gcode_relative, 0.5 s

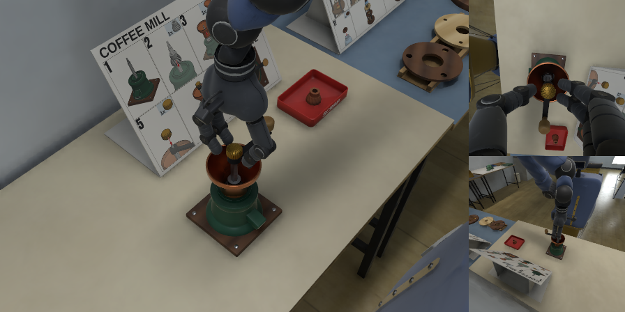R 502 30 210, 0 0 -100, 100 7 0, 38, tips 0 -31 176, 15 30 178, -15 30 178. Camera 103 434 873, 45 -45 -77, -71 -70 0

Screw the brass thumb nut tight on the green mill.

G91 G1 X0.0 Y0.0 Z0.0 A0.0 B0.0 C0.0 S22.6
M100 (thumb) 0.0 4.9 0.0
M100 (index) 0.0 -4.5 0.0
M100 (middle) 0.0 -4.3 0.0
